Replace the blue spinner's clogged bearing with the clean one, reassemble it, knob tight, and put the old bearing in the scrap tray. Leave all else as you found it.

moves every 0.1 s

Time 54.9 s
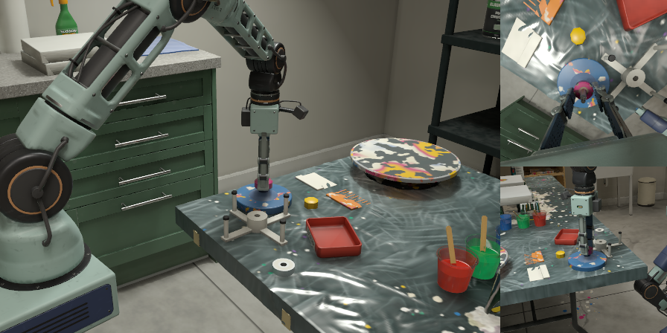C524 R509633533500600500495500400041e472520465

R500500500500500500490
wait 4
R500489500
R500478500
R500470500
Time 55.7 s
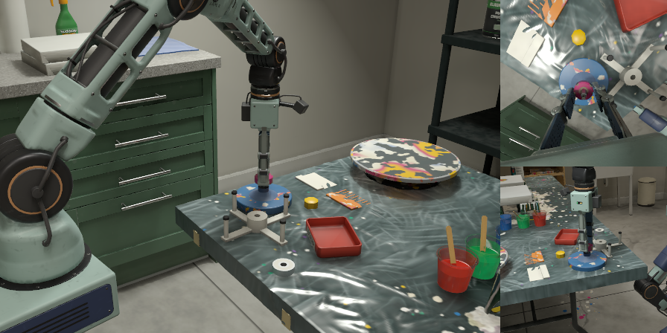C524 R509628533500600500495500400041e471519464

R500468500
R500473500
R500482500
R500491500
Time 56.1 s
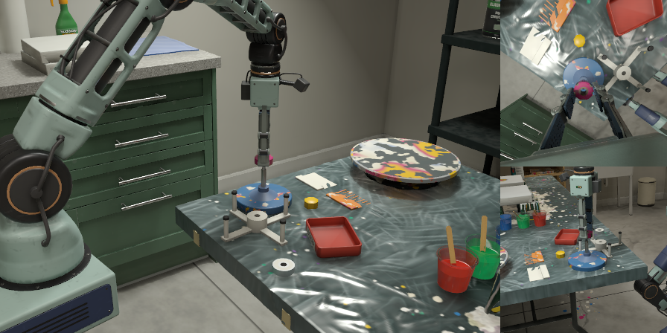C524 R509617533500600500495500400041e468515462

R500497500
hold
hold
R507500491
R515500480e500496491
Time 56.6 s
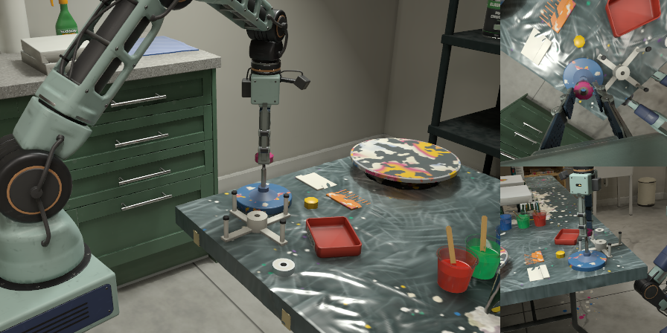C524 R510616532500600499495500400041e468515461

R523500469
R528500462
R532501458
R532501459
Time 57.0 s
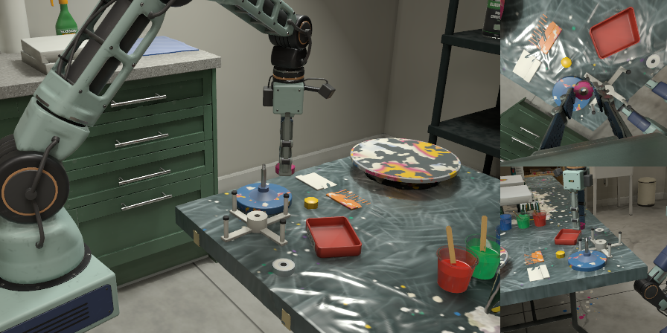C524 R522617516500600500495500400041e470513453

R532504458
R531507459
R530511460
R529515462
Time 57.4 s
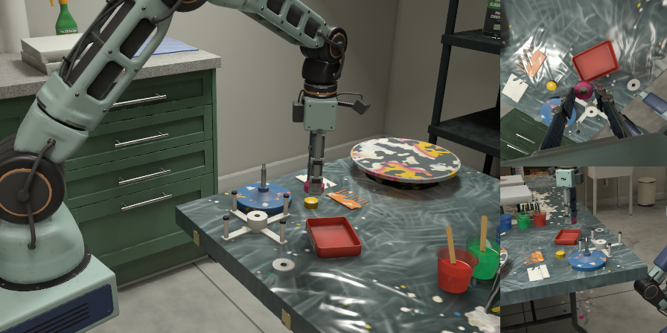C524 R536620498500600500495500400041e475514445

R524522468
R516525478
R508523489
R503517496
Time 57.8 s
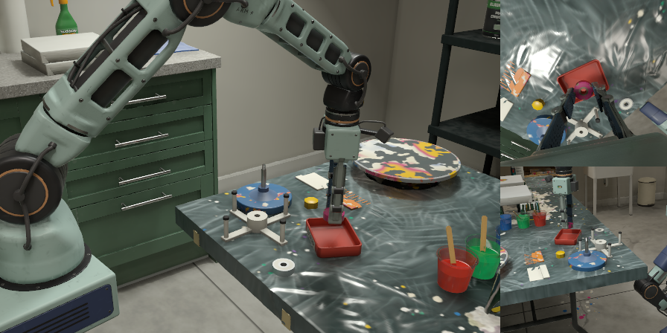C524 R544630488500600500495500400041e481518442

R500509499
R500502500
hold
hold
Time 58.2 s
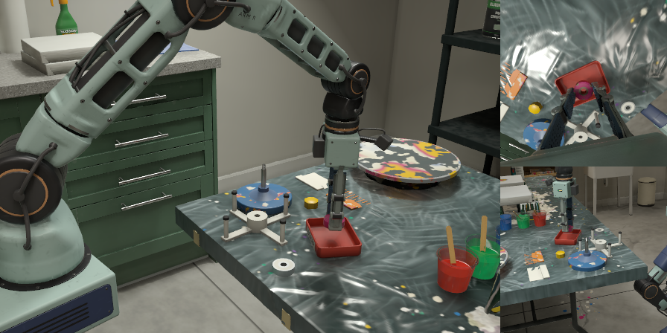C524 R544632488500600500495500400041e482519442

R499508501
R499516501
R500519500
R500516500
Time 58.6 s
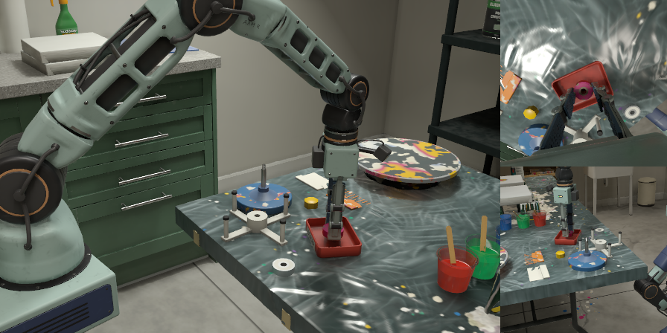C524 R544639488500600500495500400041e484521443

R500512500
R500508500
R500504500
hold
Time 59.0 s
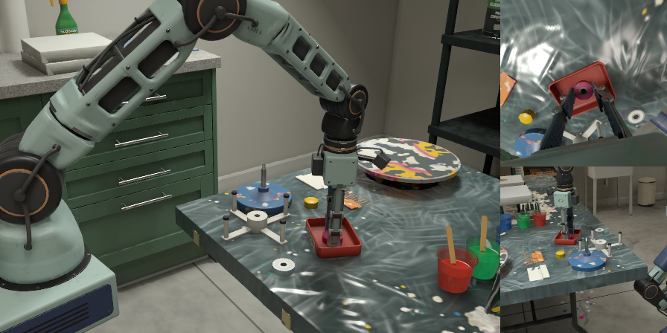C524 R544642488500600500495500400041e485523444

hold
R500500500500500500515
R500500500500500500514
hold
hold
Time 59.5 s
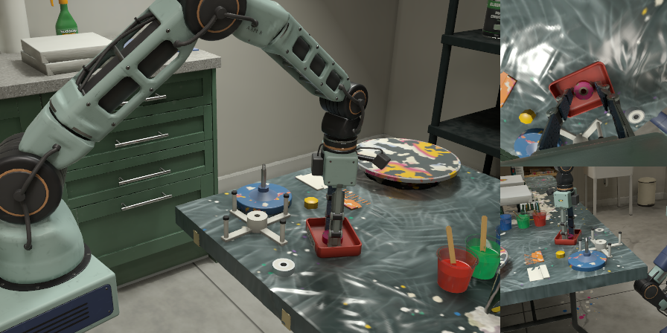C524 R544642488500600500495500400055e485523444

hold
hold
R499490499500501500500
R497480497500502500505
R490476490500504500500
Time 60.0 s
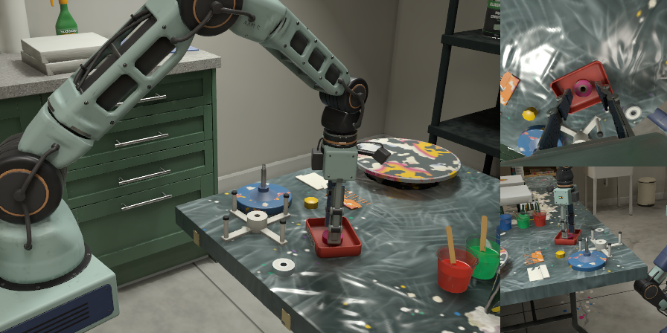C524 R543637488500600500494500400055e483520443

R481479483500506500500
R471484474500507500500
R464489467500508500500
R462495464500508501500
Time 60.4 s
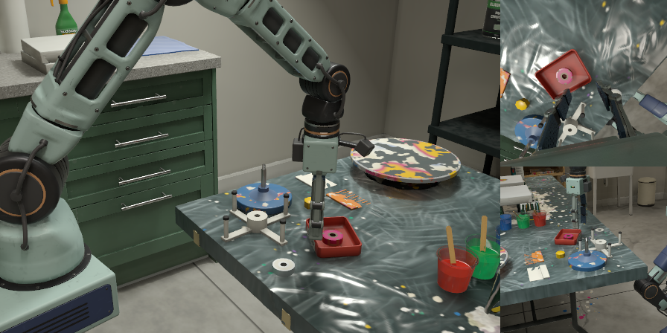C524 R531630477501600500484500401060e471509436

R463499466500507501500
R469506471499507501500
R476512477499508501500
R488515488500508501500
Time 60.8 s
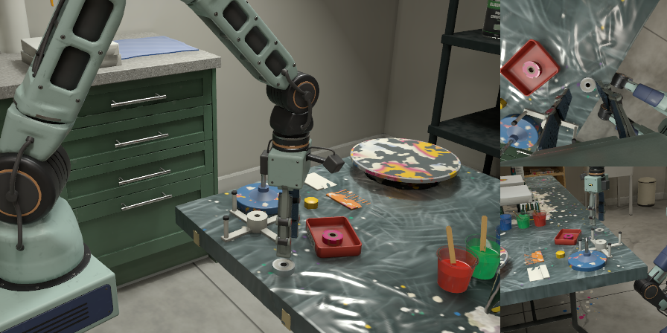C524 R518632464501600500472500404060e461503432

R496515496500507501500
R499509500
R500503500499501500500
hold
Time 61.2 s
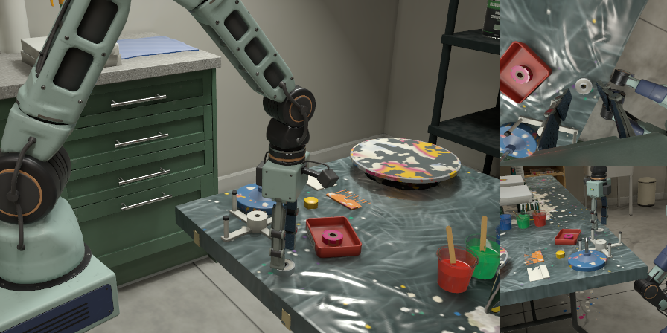C524 R517637463500600500466500406060e462504432

R500500500500500500500
R500501500
R500507500
R501514500
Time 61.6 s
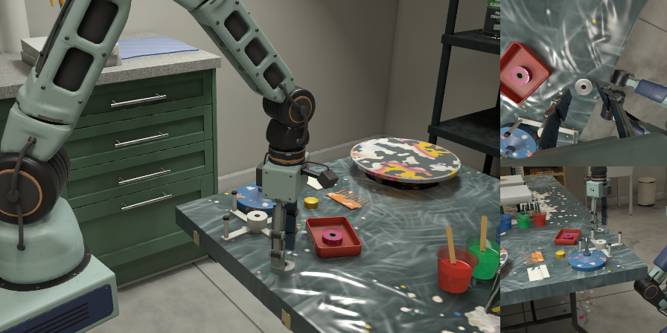C524 R517638463500600500466500406060e463504432

R501515500
R500511500
R500505500
R500502500
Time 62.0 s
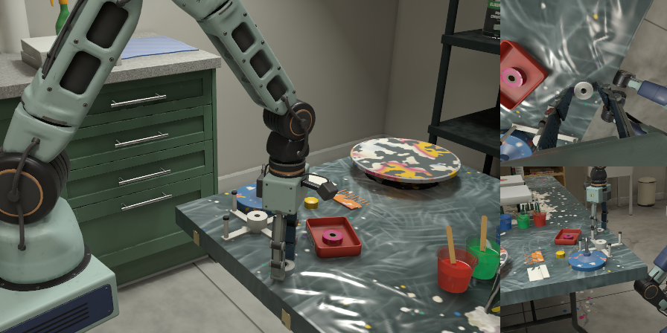C524 R517643463500600500466500406060e467506433

hold
R500500499500500500460
R500500499500500500460
R500500500500500500460
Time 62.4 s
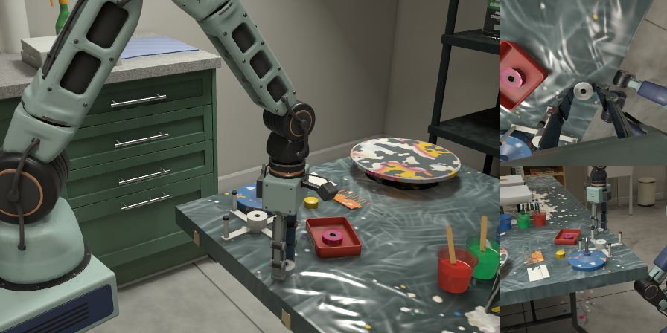C524 R517643462500600500466500406046e467506433

R500500500500500500460
R500500500500500500460
R500500500500500500490
R500500500500500500490
